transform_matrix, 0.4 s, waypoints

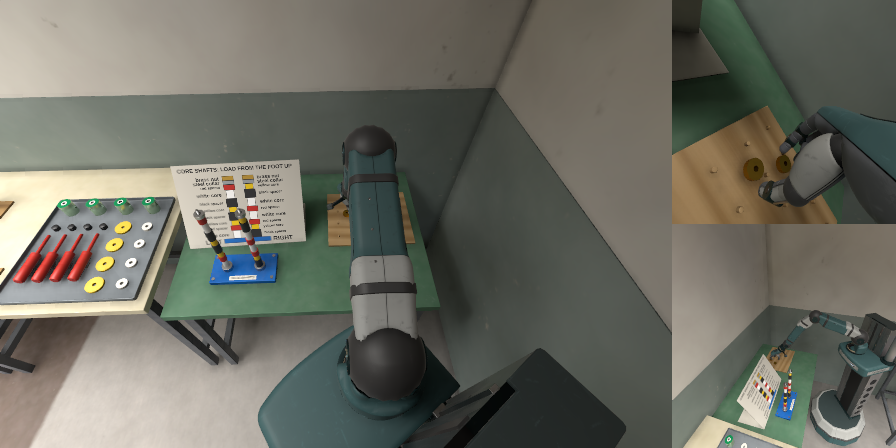R 600 -353 793, -6 -16 -98, 94 -35 0, 29, tips 15 16 125, 16 77 126, 6 44 74. Base. Head -36 52. Camera 1 129 1645, 50 -36 -78, -58 -81 0
matrix: 0.344 0.937 -0.063 0.600 0.922 -0.350 -0.164 -0.353 -0.176 -0.002 -0.984 0.793; gripper: 0.029; thumb: 0.015 0.016 0.125; index: 0.016 0.077 0.126; middle: 0.006 0.044 0.074
base: 0.000 0.000 0.000
head: -0.621 0.902

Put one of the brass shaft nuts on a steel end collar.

matrix: 0.344 0.937 -0.064 0.602 0.923 -0.350 -0.163 -0.353 -0.175 -0.003 -0.985 0.749; thumb: 0.016 0.017 0.125
